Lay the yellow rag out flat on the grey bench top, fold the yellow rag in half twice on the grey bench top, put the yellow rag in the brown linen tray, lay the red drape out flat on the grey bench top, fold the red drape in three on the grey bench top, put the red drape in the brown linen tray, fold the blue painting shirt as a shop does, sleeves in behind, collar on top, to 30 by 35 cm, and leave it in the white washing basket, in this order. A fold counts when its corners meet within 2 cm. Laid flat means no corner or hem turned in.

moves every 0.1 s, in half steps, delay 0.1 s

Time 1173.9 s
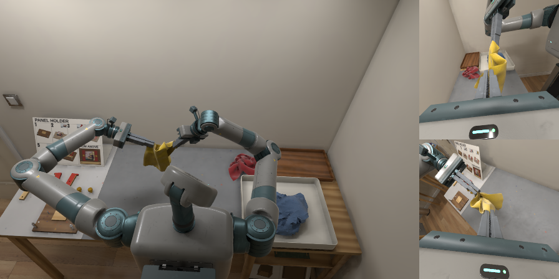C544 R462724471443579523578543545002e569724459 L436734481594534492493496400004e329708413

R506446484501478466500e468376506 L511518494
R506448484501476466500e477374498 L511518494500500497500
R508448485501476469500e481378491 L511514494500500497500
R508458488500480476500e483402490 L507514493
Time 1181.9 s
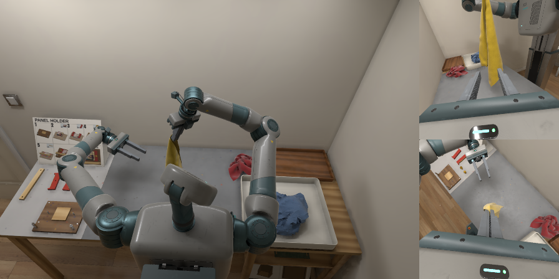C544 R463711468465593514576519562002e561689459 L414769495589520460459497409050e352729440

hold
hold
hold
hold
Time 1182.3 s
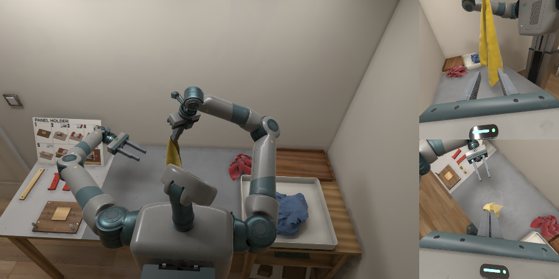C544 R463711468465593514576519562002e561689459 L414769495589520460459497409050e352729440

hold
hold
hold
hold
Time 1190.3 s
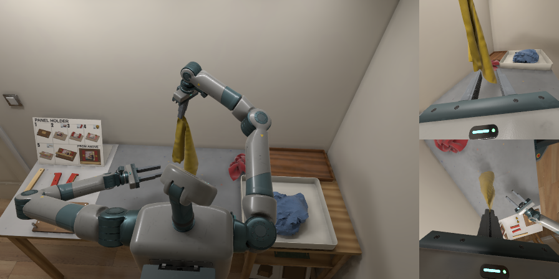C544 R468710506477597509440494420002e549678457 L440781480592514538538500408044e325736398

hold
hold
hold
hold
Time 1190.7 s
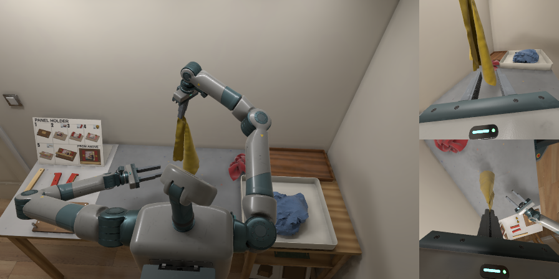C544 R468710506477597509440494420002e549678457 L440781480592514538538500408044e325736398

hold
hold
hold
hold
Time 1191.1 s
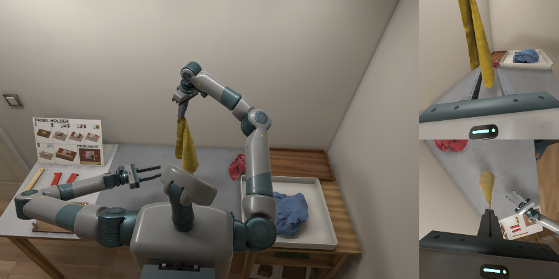C544 R468710506477597509440494420002e549678457 L440781480592514538538500408044e325736398

hold
hold
hold
hold
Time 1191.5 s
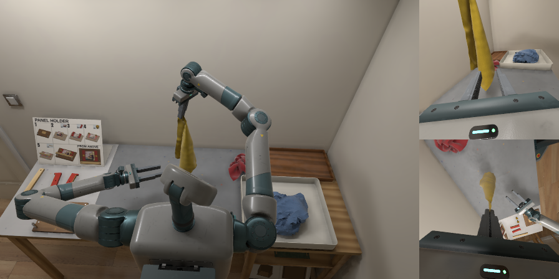C544 R468710506477597510440494420002e549678457 L440781480592514538538500408044e325736398

hold
hold
hold
hold
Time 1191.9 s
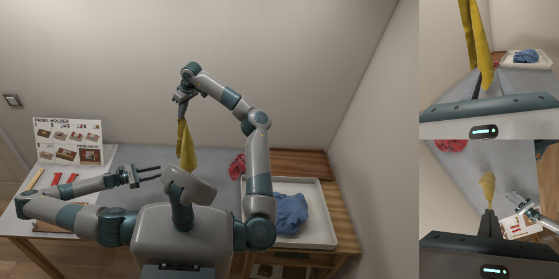C544 R468710506477597509440494420002e549678457 L440781480592514538538500408044e325736398

hold
hold
hold
hold
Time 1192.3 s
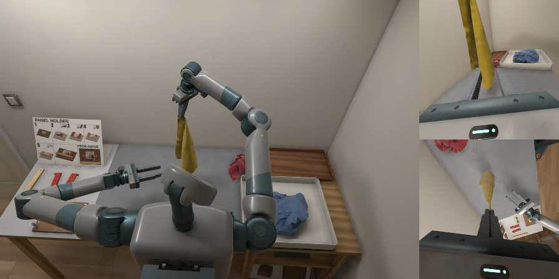C544 R468710506477597509440494420002e549678457 L440781480592514538538500408044e325736398

hold
hold
hold
hold
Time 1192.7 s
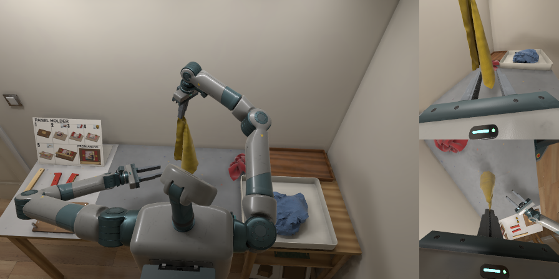C544 R468710506477597509440494420002e549678457 L440781480592514538538500408044e325736398

hold
hold
hold
hold
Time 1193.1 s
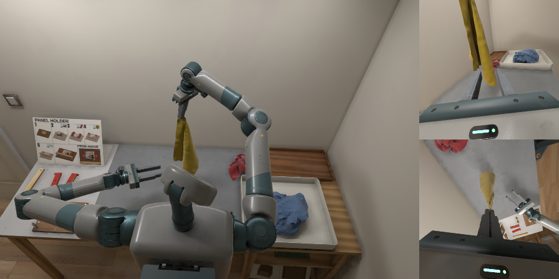C544 R468710506477597509440494420002e549678457 L440781480592514538538500408044e325736398

hold
hold
hold
hold
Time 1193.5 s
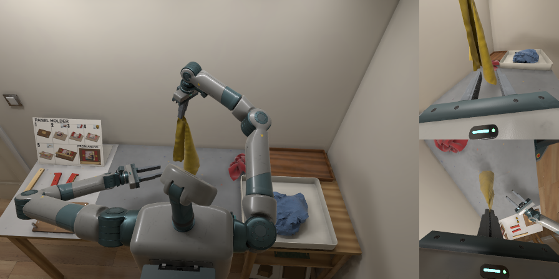C544 R468710506477597509440494420002e549678457 L440781480592514538538500408044e325736398

hold
hold
hold
hold
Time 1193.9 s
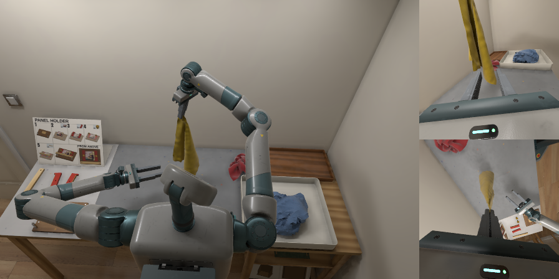C544 R468710506477597509440494420002e549678457 L440781480592514538538500408044e325736398

hold
hold
hold
hold
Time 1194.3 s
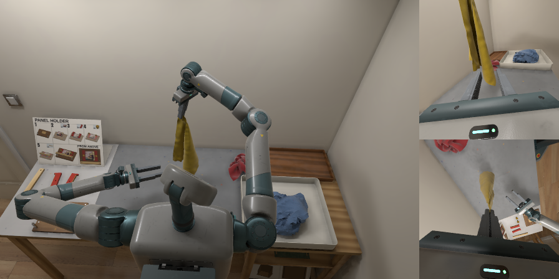C544 R468710506477597509440494420002e549678457 L440781480592514538538500408044e325736398

hold
hold
hold
hold
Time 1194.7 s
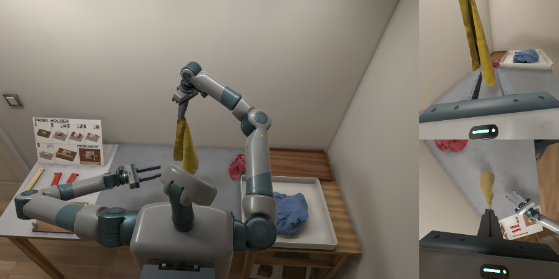C544 R468710506477597509440494420002e549678457 L440781480592514538538500408044e325736398

hold
hold
hold
hold
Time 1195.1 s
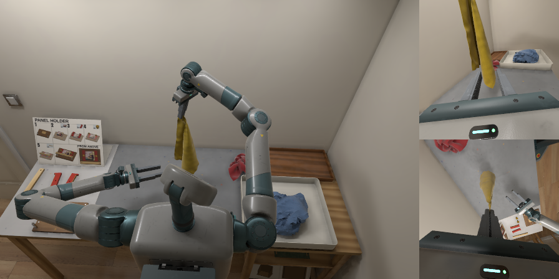C544 R468710506477597509440494420002e549678457 L440781480592514538538500408044e325736398

hold
hold
hold
hold
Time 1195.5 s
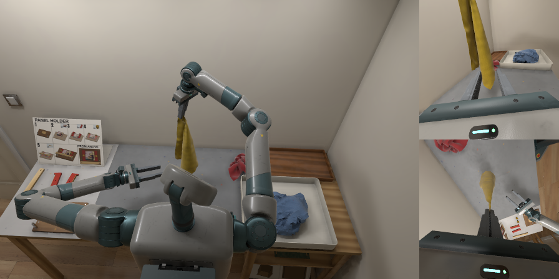C544 R468710506477597509440494420002e549678457 L440781480592514538538500408044e325736398

hold
hold
hold
hold
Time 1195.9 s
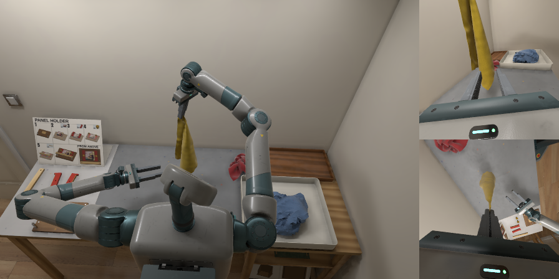C544 R468710506477597509440494420002e549678457 L440781480592514538538500408044e325736398

hold
hold
hold
hold
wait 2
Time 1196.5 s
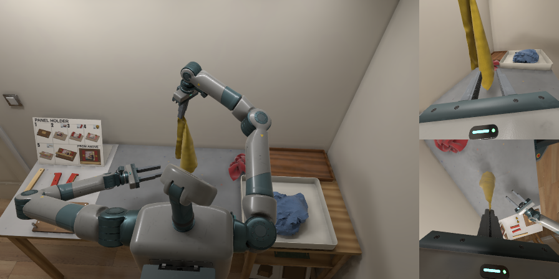C544 R468710506477597509440494420002e549678457 L440781480592514538538500408044e325736398

hold
hold
hold
hold
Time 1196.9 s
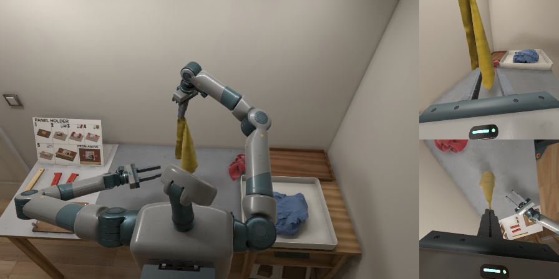C544 R468710506477597509440494420002e549678457 L440781480592514538538500408044e325736398

hold
hold
hold
hold
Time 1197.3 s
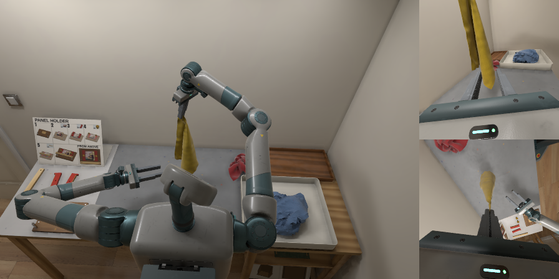C544 R468710506477597509440494420002e549678457 L440781480592514538538500408044e325736398

hold
hold
hold
hold
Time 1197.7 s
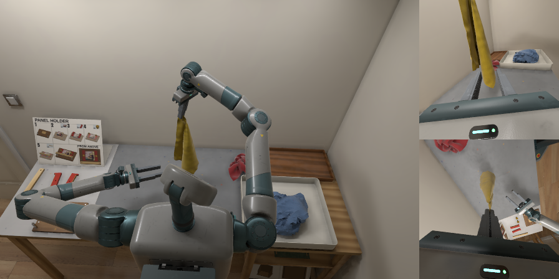C544 R468710506477597509440494420002e549678457 L440781480592514538538500408044e325736398

hold
hold
hold
hold
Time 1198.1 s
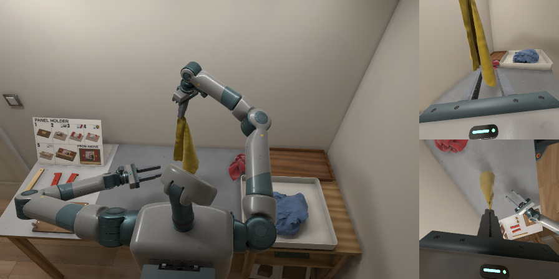C544 R468710506477597509440494420002e549678457 L440781480592514538538500408044e325736398

hold
hold
hold
hold
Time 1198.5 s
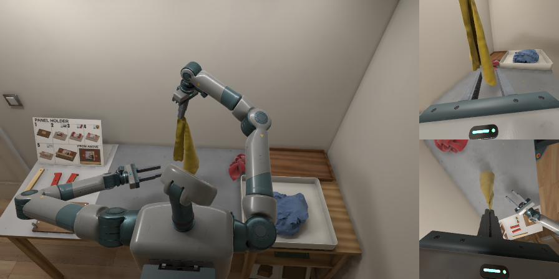C544 R468710506477597509440494420002e549678457 L440781480592514538538500408044e325736398

R505498494498500496500
R511500491497500492500
R516502488494500486500
R521502486492500482500e471478493
R523502486492500479500e465466487
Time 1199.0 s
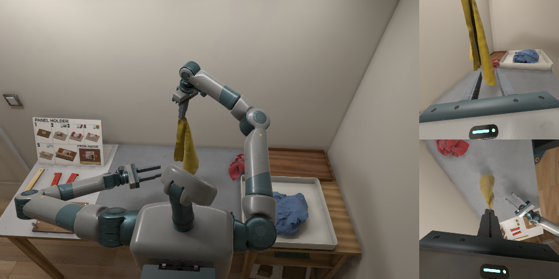C544 R469711505483598507440495420002e547677457 L440781480592514538538500408044e325736398

R523502486492500476500e462458485
R526502486492502476500e459458482
R526502486492502476500e457460482
R526502486492500476500e454462482
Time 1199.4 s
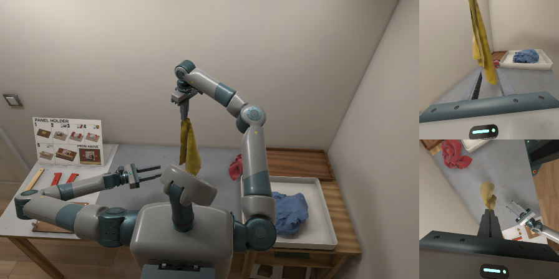C544 R472712503495600502439499421002e543671455 L440781480592514538538500408044e325736398

R525502485490500475500e451466483
R525502485489500476500e450468484
R523504486490500478500e448474483
R526504486492500476500e448478483
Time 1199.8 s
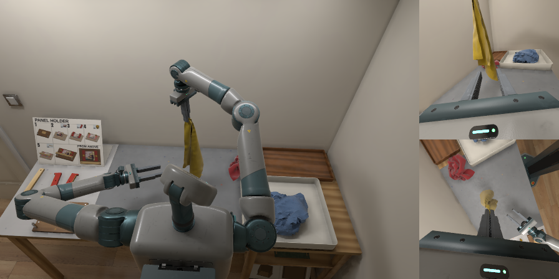C544 R476712501508600496439502421002e537665452 L440781480592514538538500408044e325736398

R528502485492500476500e448480483
R529500486492502476500e447484484
R528500485490500475500e446488486
R528502487490500475500e444494487
